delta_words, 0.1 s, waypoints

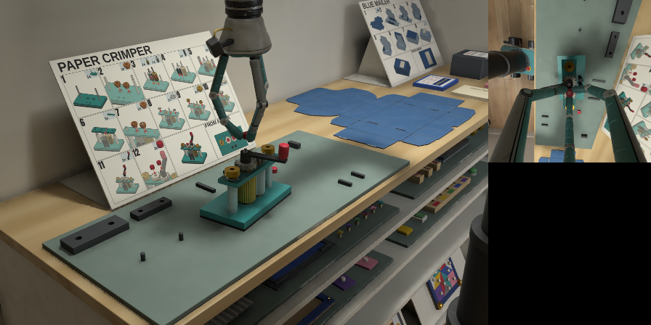R 2 325 867, 1 100 4, -44 -3 90, 11, tips 0 -11 199, 10 6 199, -11 6 200. Base. Camera 485, 0 40 92, 100 1 0

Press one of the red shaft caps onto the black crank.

R down 6 near 2 tipaway 0 close 11t500506498i492497497m510494496 B500500500
